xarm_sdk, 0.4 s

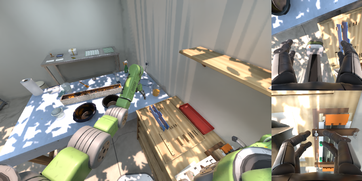R 198 -600 173, 1 0 -100, 35 -94 0, 31, tips 18 -24 147, 18 24 146, -18 23 146, -18 -23 146. L 635 -38 282, 0 0 -100, 0 -100 0, 126, tips 18 74 147, 18 -74 147, -18 -74 147, -18 74 147. Base. Camera 117 -7 846, 73 -4 -68, -6 -100 0
right.set_servo_cartesian([197.8, -600.4, 172.6, 179.9, -0.3, 20.4])
right.set_gripper_position(211)
right.move_thumb(18.4, -23.7, 146.7)
right.move_index(18.4, 23.6, 146.5)
right.move_middle(-18.4, 23.5, 146.5)
right.move_ring(-18.4, -23.4, 146.5)
left.set_servo_cartesian([635.2, -37.9, 282.5, -179.9, 0.1, 0.0])
left.set_gripper_position(850)
left.move_thumb(18.4, 74.0, 146.6)
left.move_index(18.4, -74.1, 146.5)
left.move_middle(-18.4, -74.1, 146.5)
left.move_ring(-18.4, 74.1, 146.5)
base.move(0.0, 0.0, 0.0)

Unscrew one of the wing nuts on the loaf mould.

right.set_servo_cartesian([197.9, -599.7, 168.4, 179.9, -0.3, 20.4])
right.set_gripper_position(214)
right.move_thumb(18.4, -23.6, 146.7)
right.move_index(18.4, 24.1, 146.8)
right.move_middle(-18.4, 24.0, 146.8)
right.move_ring(-18.4, -24.0, 146.8)
left.set_servo_cartesian([634.8, -37.7, 281.9, -180.0, 0.1, 0.0])
